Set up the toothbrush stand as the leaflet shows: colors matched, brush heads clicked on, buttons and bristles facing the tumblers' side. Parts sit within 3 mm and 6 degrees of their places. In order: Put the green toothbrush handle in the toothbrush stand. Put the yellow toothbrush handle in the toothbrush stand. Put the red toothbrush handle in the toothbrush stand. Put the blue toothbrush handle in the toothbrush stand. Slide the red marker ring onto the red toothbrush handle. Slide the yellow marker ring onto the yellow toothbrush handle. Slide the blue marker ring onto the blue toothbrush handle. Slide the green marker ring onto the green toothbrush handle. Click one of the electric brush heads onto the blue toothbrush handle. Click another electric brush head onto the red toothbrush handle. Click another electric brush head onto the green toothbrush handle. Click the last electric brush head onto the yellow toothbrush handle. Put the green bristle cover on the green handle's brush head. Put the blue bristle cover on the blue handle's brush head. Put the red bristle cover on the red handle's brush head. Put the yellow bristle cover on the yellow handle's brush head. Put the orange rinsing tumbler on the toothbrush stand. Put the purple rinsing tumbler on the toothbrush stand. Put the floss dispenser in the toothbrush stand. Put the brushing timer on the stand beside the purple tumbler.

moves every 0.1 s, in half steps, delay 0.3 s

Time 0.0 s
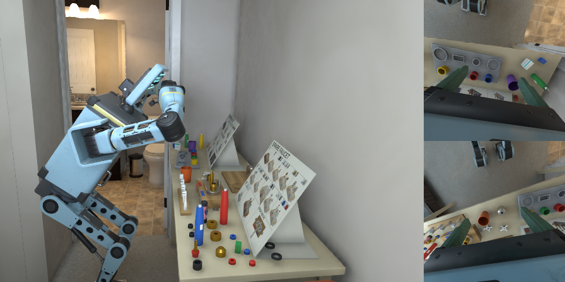C513 R453575602500600500495500600110e465554534 L453583696500600500495500600110e391530742

hold
R500498500 L500496500
R500490500e502500506 L500490500e500492500
R498478500e502490506 L500480500e500482502
R498470500e496476504 L500470500e498472502
R500462500e494462500 L498460500e496464500
R500454500e492456499 L498452500e496458498
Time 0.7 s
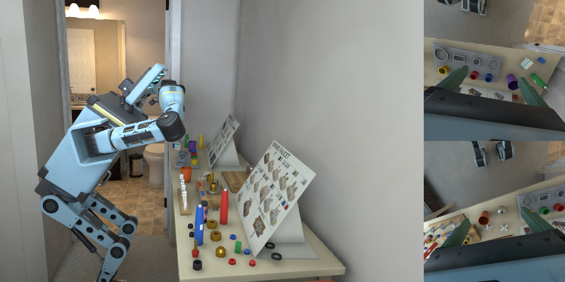C513 R453572602500600500494500600110e466553535 L453581696500600500495500600110e391529743

R500444500500500498500e490450501 L500446500500500498500e494454496
R500450500e492454501 L500450500e496456496
R500454500e492454499 L500454500e496456496
R500460500e492458498 L500460500e498458496
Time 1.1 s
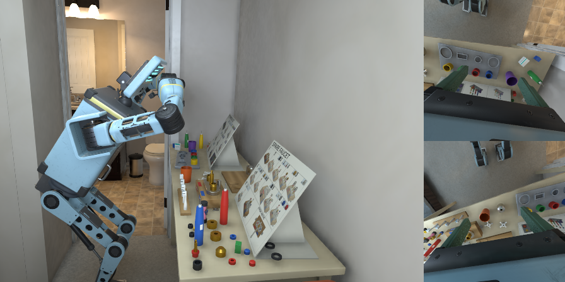C513 R453564602500600500495500600110e464546535 L452572696500600500494500600110e390522742

R500458500e492458499 L500460500e498458496
R500460500e494460500 L500460500e498458498
R498458500e492458499 L500458500e496454496
R498460500e492458498 L500458500e496456496
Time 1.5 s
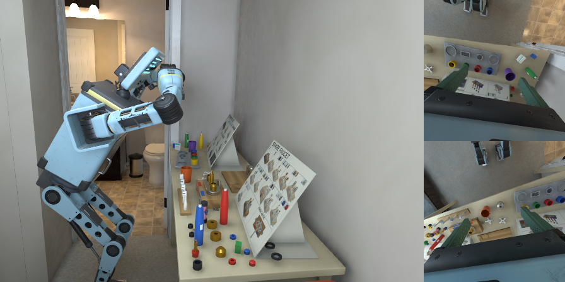C513 R453553602501600500495500600110e462534535 L452561696501600500495500600110e389511741

R500460500e492460498 L500460500e496458498
R500456500e492458499 L500456500e494454496
R500458500500500498500e490458499 L500458500500500498500e494454496
R498460500e490458497 L498460500e494454496
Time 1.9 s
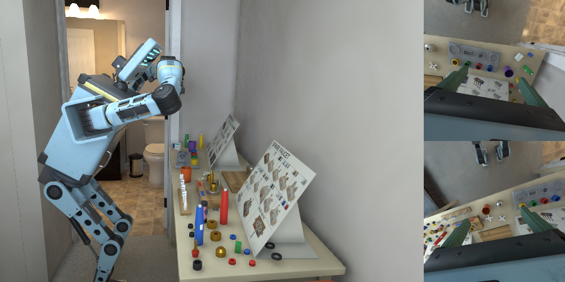C513 R452544602501600500495500600110e461525534 L452552696501600500494500600110e388501740

R498458500e488458497 L498458500e494452496
R500456500e488456499 L498456500e494448494
R500458500e486456499 L500456500e494446494
R500458500e484456497 L500456500e493444492
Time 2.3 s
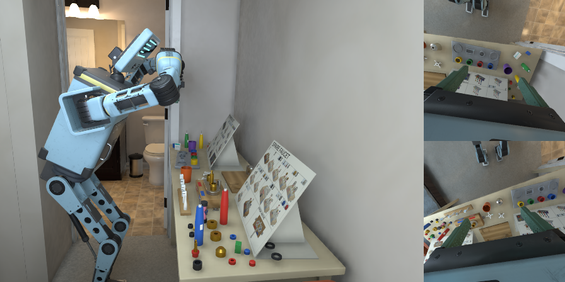C513 R452536602502600500494500600110e459518534 L452544696502600500494500600110e387494740

R500456500e482456497 L500456500e493444492
R498456500e478456499 L498458500e491444489
R498458500e476456498 L500458500e491444487
R500462500e474462498 L500462500e493448486
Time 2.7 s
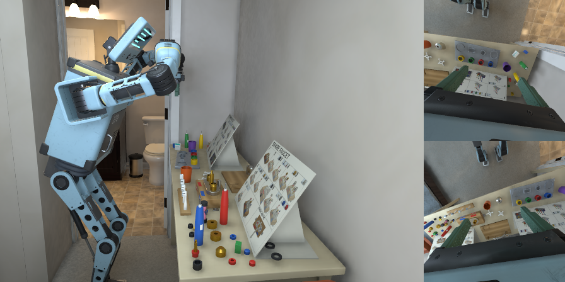C513 R452525602502600500495500600110e455506534 L452533696502600500494500600110e386479738

R504470500e472466498 L502470500e495450486
R504480500500500502500e468470496 L502480500500500502500e497454484
R504492500e478482497 L504492500e503470486
R506502500500500502500 L504504500500500502500
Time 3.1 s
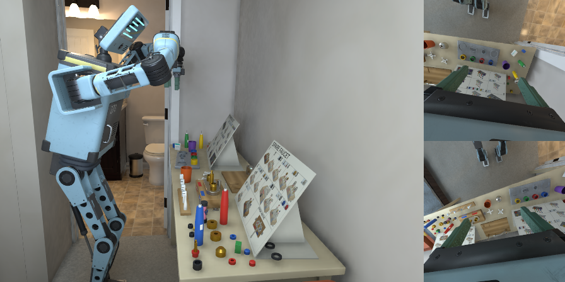C513 R452516602502600500494500600110e449498534 L452525696502600500495500600110e384468735

L502508500
R502496500
R496492500
hold
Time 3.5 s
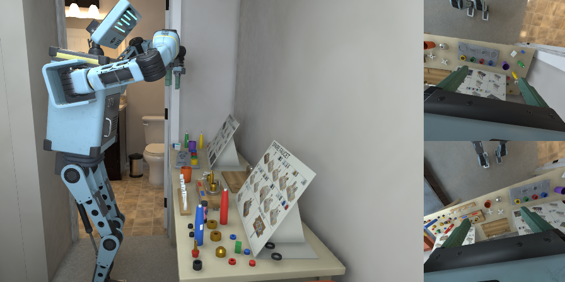C513 R453517602499600500494500600110e447497533 L453526696499600500494500600110e385464733

L500498500 B500500501
B504497509
B512492523
B521487539
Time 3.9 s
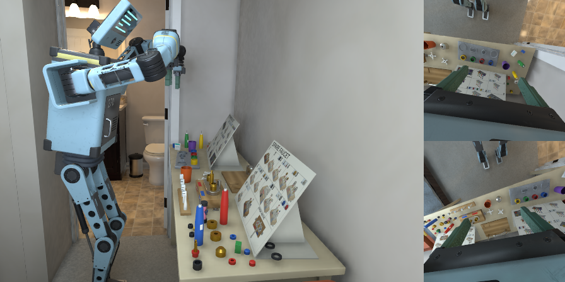C513 R453516602500600500494500600110e447496533 L452525696500600500494500600110e385464733

B529483552
B535480563
B538478569
B538477570
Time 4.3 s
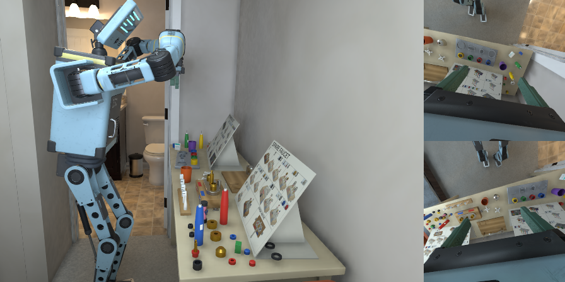C513 R459516606501600500486500599110e456496536 L451525700501600500486500599110e382464731

B536479567
B532481560
B526484549
B519489536
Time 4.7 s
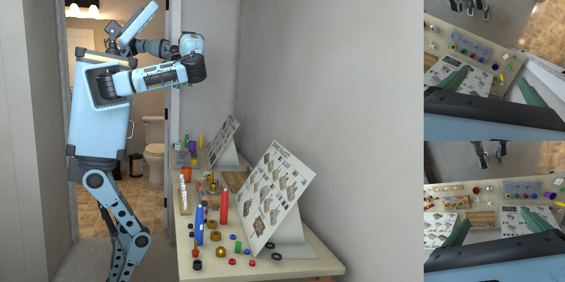C513 R475516618500600500466500594110e485496549 L449525709500600500466500594110e374464725

R496498500500500500500 B510494520
hold
hold
hold
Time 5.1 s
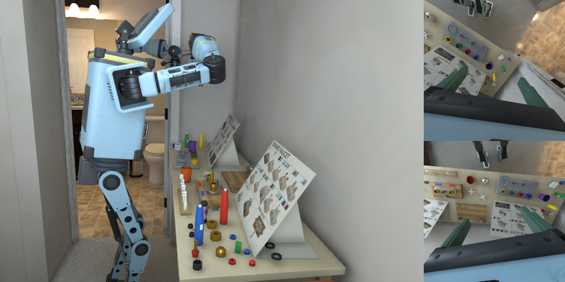C513 R485516628500600500454500589110e506496562 L446525714500600500454500589110e368464720

hold
hold
hold
hold
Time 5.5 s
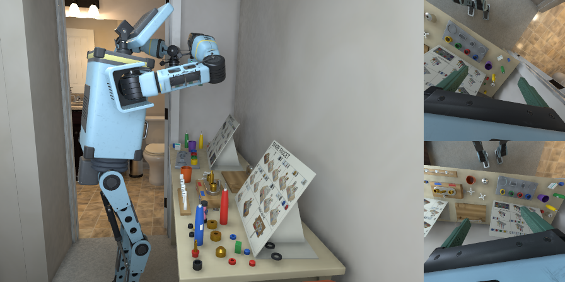C513 R483516628500600500454500589110e506496563 L445524714500600500454500589110e368464719

hold
R509502478e503486468 L500500500
R521506452e507474431
R533506425e506466399
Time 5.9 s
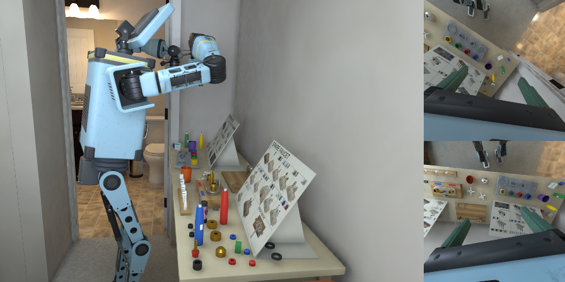C513 R484516628500600500454500589110e507496563 L445524714500600500454500589110e368464719

R540508408e499466382
R544510401e490468374
R543510401e480472376
R545510402e477490386
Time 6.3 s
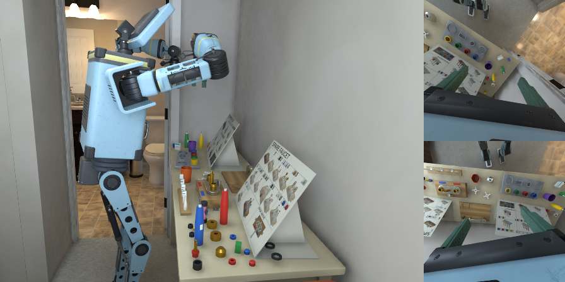C513 R489517617500600500454500589110e508491550 L445525714500600500454500589110e368464719

R545508402e478512396
R544510399
R545512397
R544510399
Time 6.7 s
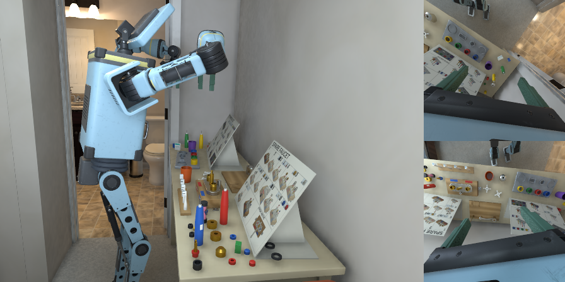C513 R498520595500600501454499589110e504487524 L445525714500600500454500589110e368464720

R545510402
R545510402e462530426
R546510400
R544510399
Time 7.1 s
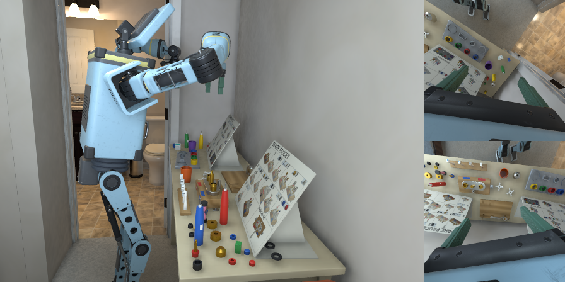C513 R508522573500600501454499589110e499494504 L445525714500600500454500589110e368464719

R542510404
R534508423
R524506447
R514502473
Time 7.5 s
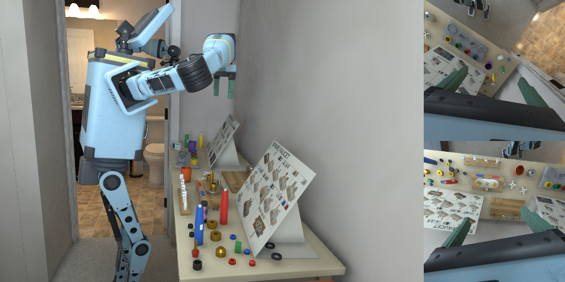C513 R517524552500600501454499589110e490502489 L445525714500600500454500589110e368464719

R505500491
hold
R499500502
hold
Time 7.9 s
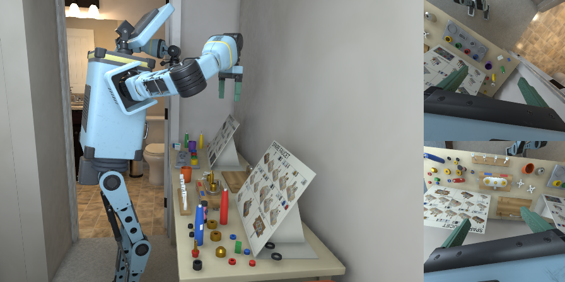C513 R522525542500600501454499589110e486505483 L445525714500600500454500589110e368464719

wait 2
L500500500498498499500
L498498499496494498500
L496498498495488497500
L497496496492484494500e483498498
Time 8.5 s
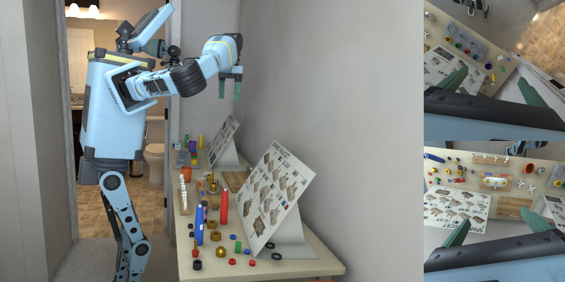C513 R522525542500600500454500589110e486505483 L445525714500600500454500589110e368464720

L497494496489478492500
L497492494486474493500e478502499
L498492495482470491500e476502499
L499488493479466489500e469504499
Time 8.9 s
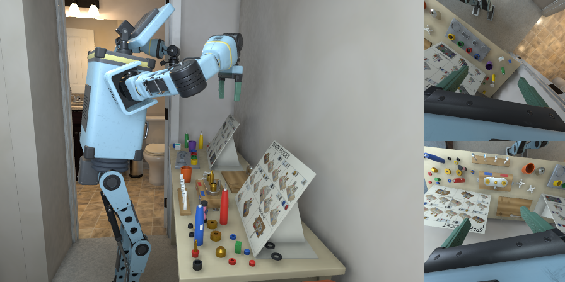C513 R522525542500600500454500589110e486505483 L445524714504600495445506584110e365464720

L499484493477460488500e464506499
L499484493473456488500e463510501
L502480492468454488500e461514502
L505474491464450488500e457514500
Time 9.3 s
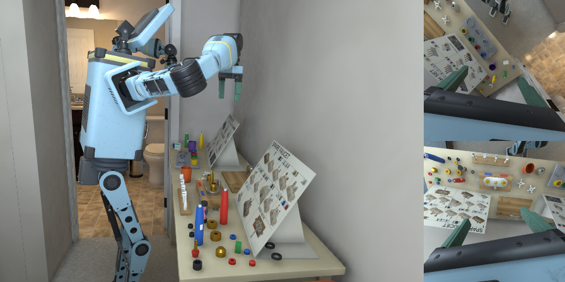C513 R522525542500600500454500589110e486505483 L444522712512598485431519569110e360465719

L506472494458448489500e455516499
L507464495452444488500e454522501
L510460498447442488500e453526502
L511454501442442490500e453530502
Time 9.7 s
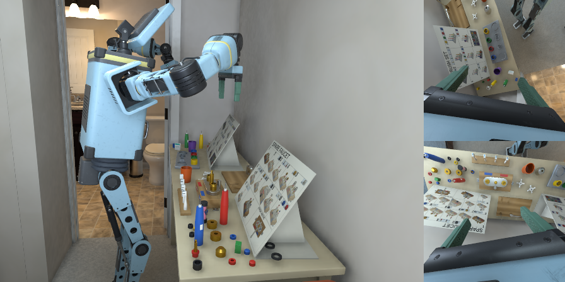C513 R522526542500600500454500589110e486505483 L445517711531589468413541529110e350468720

L512448507435442490500e455534503
L513448514428442491500e459540505
L514440521423444491500e459542505
L514438530415448494500e465544506
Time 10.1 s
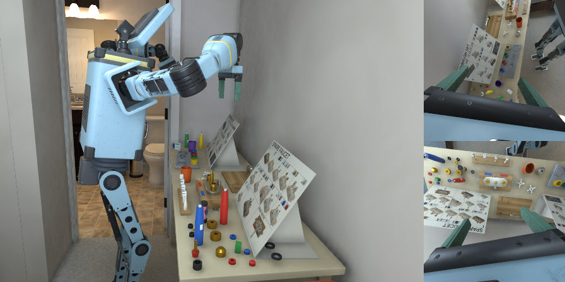C513 R522525542500600500454500589110e486505483 L446509710552573455415548480110e342472720

L513436539408450494500e468550508
L512438549402454493500e474558511
L511438560397458493500e477560513
L511448569391464497500e485560515
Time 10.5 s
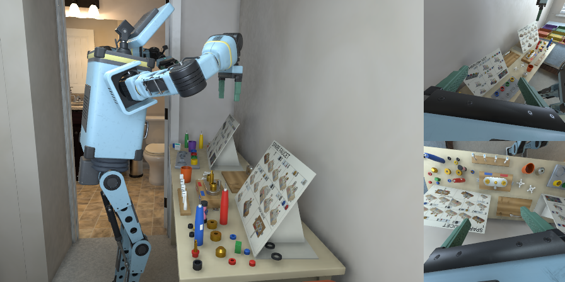C513 R522526542500600500454500589110e486505483 L450495716578536449441517421110e332484722

L511454578386470496500e490562515
L514470584382476496500e502560517
L517480584380482495500e509560518
L522496582379488497500e517558520
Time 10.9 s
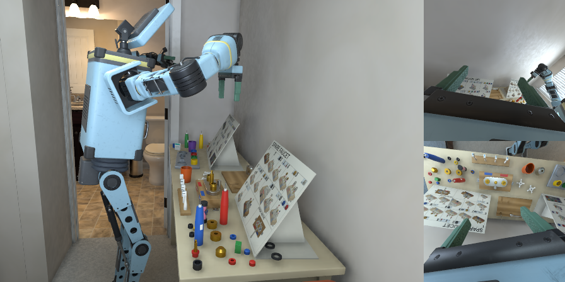C513 R522525542500600500454500589110e486505483 L452482729593497463466451420110e329497725

L527510578377494498500e525556520
Re498496499 L537524572376498500500e532550521
L549542562374502503500e541544522
L553544549376504504500e543538521
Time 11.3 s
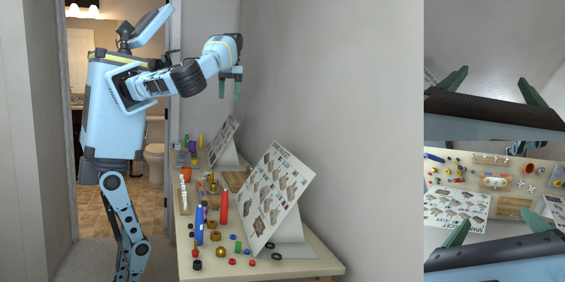C513 R522525542500600500454500589110e486505483 L455479745596474486472407475110e331506727

Re503502499 L566570533375504509500e554536522
L573572516380504513500e557524521
L575578495383504520500e562512519
L574594480390502528500e568510518
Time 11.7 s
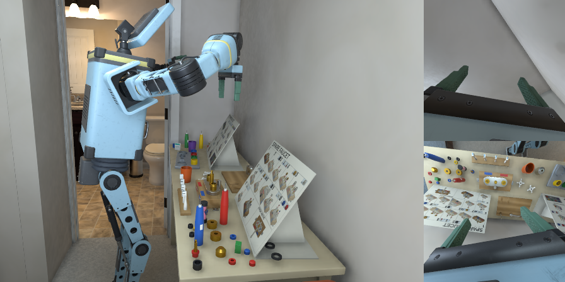C513 R522525542500600500454500589110e485505483 L465487758596475510474425561110e339516732

L561586467406498532500e559502513
L546584461424494537500e556496509
L533582463440492541500e553496508
L518572466455492542500e549494506
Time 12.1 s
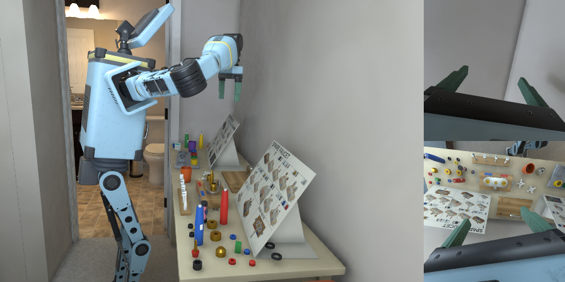C513 R522525542500600500454500589110e486505483 L483507757598508518482504598110e356520737

L505570473468492544500
L492564480479494543500
L483556489486496543500
L475552496494498542500
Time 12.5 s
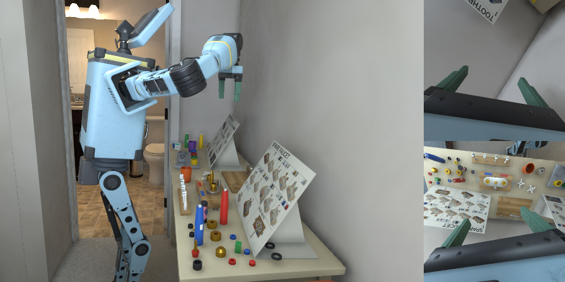C513 R522526542500600500454500589110e486505483 L489524749589543513470537588110e366519738

L471546498497500539500
L467540503501500537500e522506501
L463536505502502535500e521510500
L460536506502502535500e519508499
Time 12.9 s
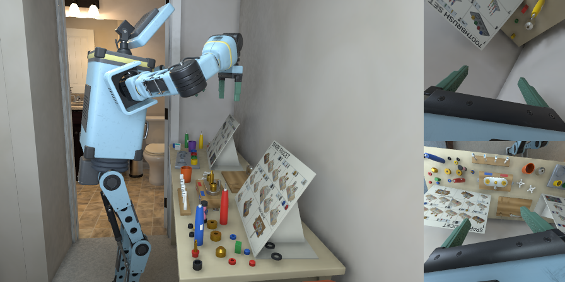C513 R522525542500600500454500589110e486505483 L485536747571570510456532584110e372518738

L460526506503504533500e517504498
L460526506502504530500e516506499
L463522505501504528500e513506500
L466518505502504526500e512504499
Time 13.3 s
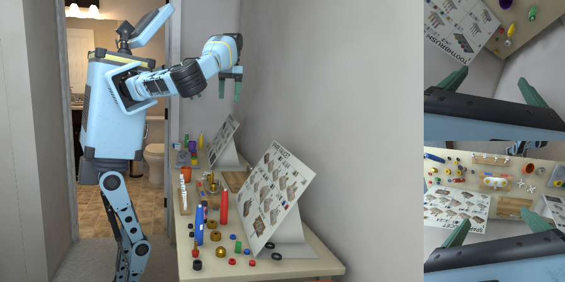C513 R522525542500600500454500589110e486505483 L477543748551585510451519585110e375520738

L469512504501504523500e513504498
L470510502500504521500e510504498
L472512501499504520500e507504499
L477508501498504517500e507504499
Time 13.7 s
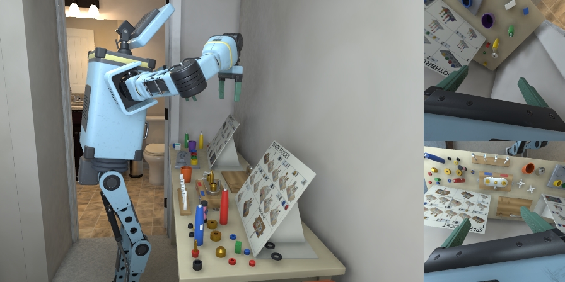C513 R522525542500600500454500589110e486505483 L469548749533594510451508587110e378521738

L481504501500502513500e507502499
L484504501499502511500e505502498
L487504500500502509500e503502499
L491500500499502506500e503502499
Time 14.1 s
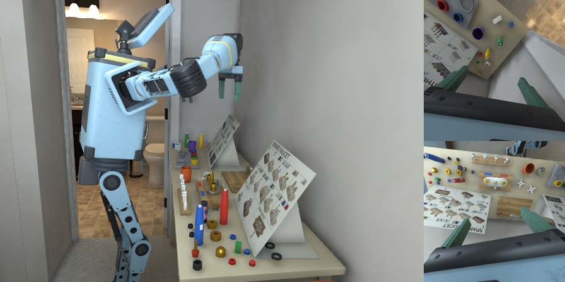C513 R522526542500600500454500589110e486505483 L464550750522597509453503588110e379521737

hold
L500500500
hold
hold
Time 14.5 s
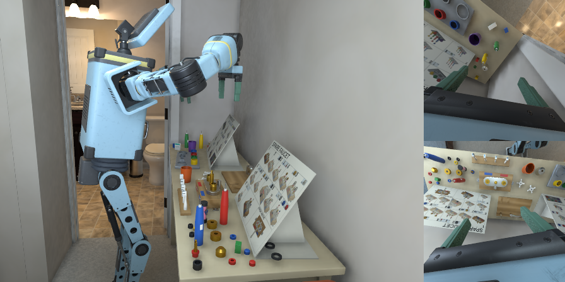C513 R522526542500600500454500589110e486505483 L461550750515598508454500589110e380522737

L500502500500498500460
L502514501501486498460
L503528504502474496460
L504538505502468496460
L504540505504464497465
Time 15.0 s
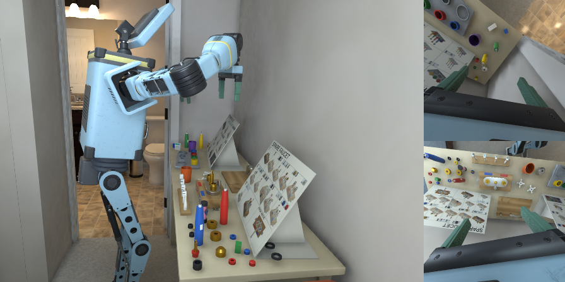C513 R522525542500600500454500589110e486505483 L461552750515598509450500587093e380522737

L504540505504462497500
L504540505504462497500
L504540505504464497500
L502540505504464497500
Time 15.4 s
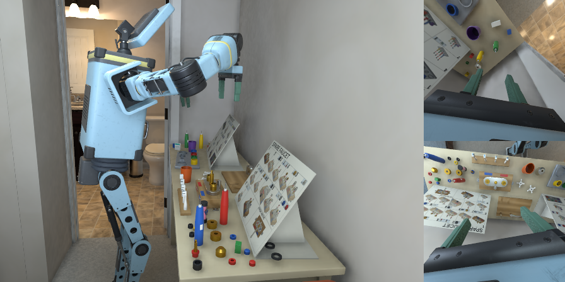C513 R522525542500600500454500589110e486505483 L462559751515598514432500573044e379525737

L502540505504462497500
L504540505504462497500
L504540505504464497500
L503540504504464497500
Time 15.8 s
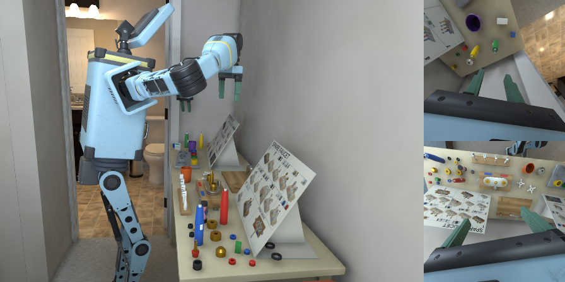C513 R522525542500600500454500589110e486505483 L462569752511597521413499548044e380529736

L503540504505462498500e514510496
L502540505505462498500
L502538505504464500500
L503542504504464500500
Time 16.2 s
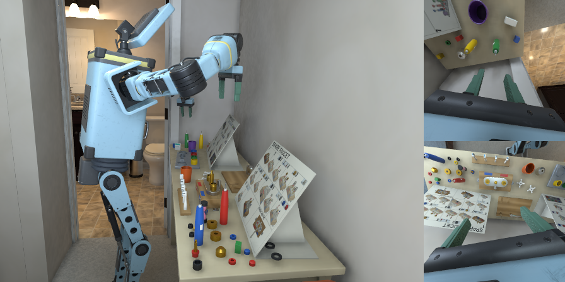C513 R522525542500600500454500589110e486505483 L463577753506596526403500522044e383533735

L503540504504462500500
L501540503504462500500
L501540503504464500500
L503538504504464500500
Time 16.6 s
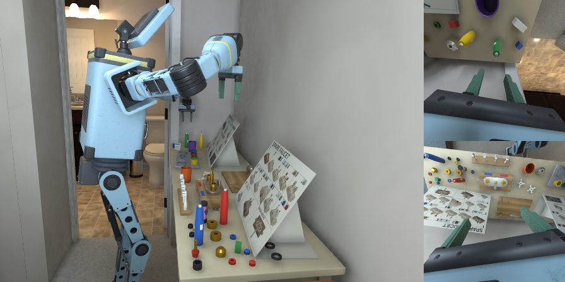C513 R522525542500600500454500589110e486505483 L463586754498595530400500494044e387536734

L503536504504466502500
L501530503504472502500
L500518500502484501500
L500506500
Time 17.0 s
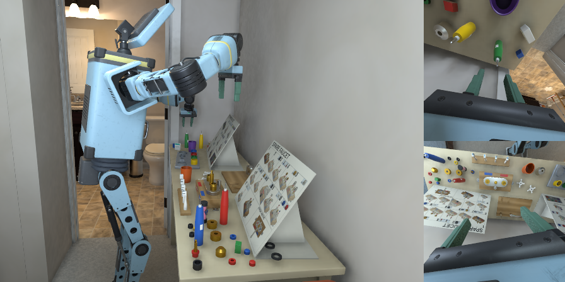C513 R522525542500600500454500589110e486505483 L464594755489594531405500468044e393541731

hold
hold
hold
L497516496
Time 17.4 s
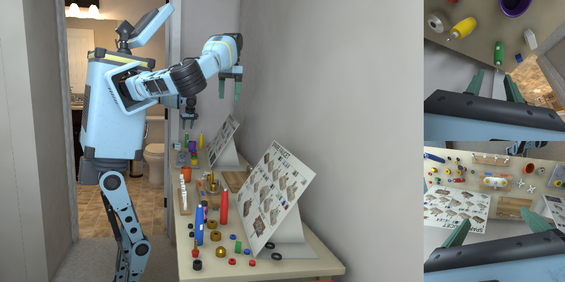C513 R522525542500600500454500589110e486505483 L464597755486594531408500461044e395542730

L494532494
L493552496
L498560499e501518494
L500556500e504516493
L500540500e504512493
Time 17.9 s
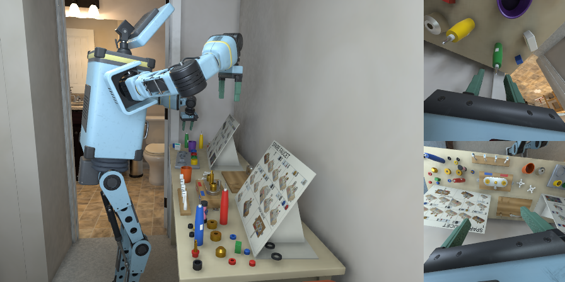C513 R522526542500600500454500589110e486505483 L463601754486594531408500461044e394545729

L500530500501500498500
L500526500
L500516500
L500504500
